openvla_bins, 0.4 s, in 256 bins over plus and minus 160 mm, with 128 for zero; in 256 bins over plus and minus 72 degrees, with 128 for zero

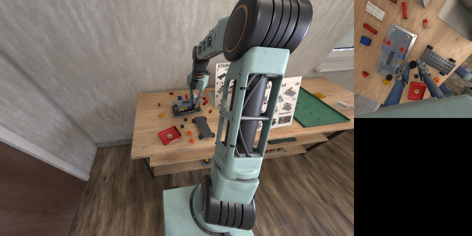R 106 -91 725, 0 67 74, 83 41 -37, 23. Base. Head -8 48. Camera 604, 0 -67 -74

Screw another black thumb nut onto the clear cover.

140 100 152 129 110 108 19 128 128 128 128 128
